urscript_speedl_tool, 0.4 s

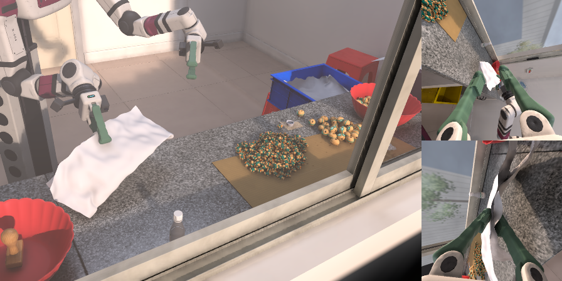R -223 563 809, 48 48 -74, -26 88 40, 2. L -21 484 1099, 0 21 -98, 0 -98 -21, 30. Camera 1433, 4 56 83, 100 -8 0

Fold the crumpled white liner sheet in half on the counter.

speedl(in_tool([-0.010, 0.010, 0.015, -0.05, 0.06, 0.03]), a=5) # right
rq_move(242) # right
speedl(in_tool([0.000, 0.000, 0.000, 0.00, 0.00, 0.00]), a=5) # left
rq_move(179) # left
